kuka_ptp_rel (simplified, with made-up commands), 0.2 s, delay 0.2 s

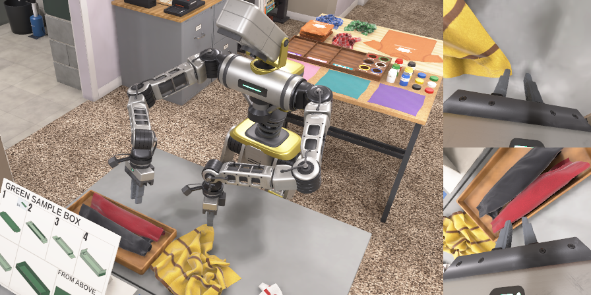R joints 75 25 -75 76 -115 85 -111, 575 -124 937, 24 2 -97, -34 -94 -10, 22. L joints 71 24 -93 95 71 -81 11, 419 64 833, 1 0 -100, -87 -49 -1, 30. Torso joints 433. Base. Camera 1328 688 1952, -67 -44 -59, -58 81 5

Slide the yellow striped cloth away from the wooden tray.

R: PTP_REL {A1 0.00, A2 0.03, A3 0.00, A4 0.05, A5 0.00, A6 0.00, A7 0.02}
L: PTP_REL {A1 0.58, A2 0.41, A3 0.48, A4 0.24, A5 0.61, A6 -0.58, A7 -0.39}
L: GRIP(30.0)
